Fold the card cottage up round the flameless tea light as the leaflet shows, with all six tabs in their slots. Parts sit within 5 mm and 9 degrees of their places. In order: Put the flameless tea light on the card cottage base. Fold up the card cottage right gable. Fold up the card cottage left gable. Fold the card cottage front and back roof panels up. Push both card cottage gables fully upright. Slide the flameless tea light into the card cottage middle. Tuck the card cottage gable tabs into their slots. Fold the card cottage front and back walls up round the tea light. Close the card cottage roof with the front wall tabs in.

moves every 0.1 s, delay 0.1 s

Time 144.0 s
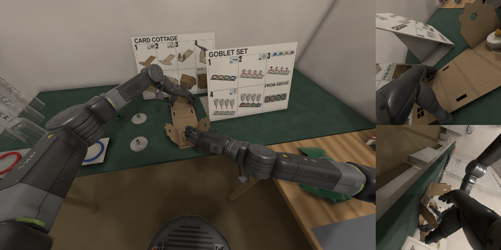C550 R511602324484535592401500483096t515488623i521603625m504606625r488607621l472605602e616578261 L488613374502599511402504482096t515518620i521390622m505391624r487391621l472398604e423566301 E503540

hold
hold
Lt498494501m500502500r501504501
hold
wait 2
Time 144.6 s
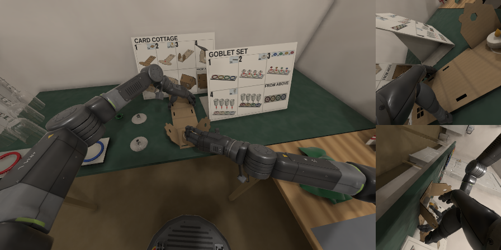C550 R511602324484535592401500483096t515488623i521604625m504606625r488607621l472605602e616578261 L488613374502599511402504482096t515518620i521390622m505391624r488391621l472398604e423566301 E503540

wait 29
Lt499495502m499503501
hold
hold
hold
hold
hold
hold
hold
hold
hold
hold
hold
hold
hold
hold
hold
hold
hold
hold
hold
hold
hold
hold
Lt498494501m501503500r499504501
hold
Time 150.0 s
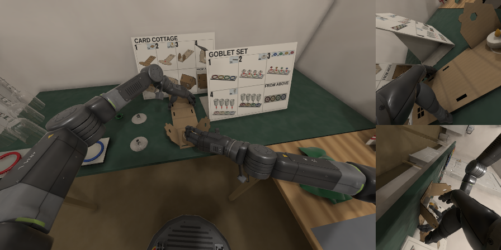C550 R511602324484535592401500483096t515488623i521604625m504606625r488607621l472605602e616578261 L488613374502599511402504482096t515518620i521390622m504391624r488391621l472398604e423566301 E503540

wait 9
Lr501504501
R500499500
R505499502
R511499504
